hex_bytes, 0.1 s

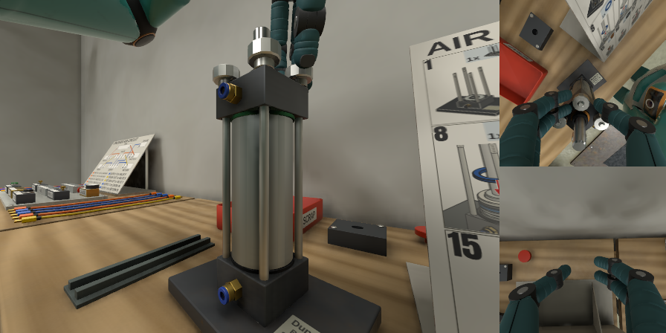R 500 -136 148, 20 94 28, 83 -1 -56, 33, tips 0 -26 145, 12 24 146, -12 24 146. L 43 -91 171, 0 100 -1, -2 -1 -100, 30, tips 0 24 145, 12 -23 146, -12 -23 146. Base. Head 34 0. Camera 129, 0 0 100, 100 0 0

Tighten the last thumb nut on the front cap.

800800800800800800BD28008008008008008008008008008067FA806800800800E078007B98008008478008008497FF800800800800800
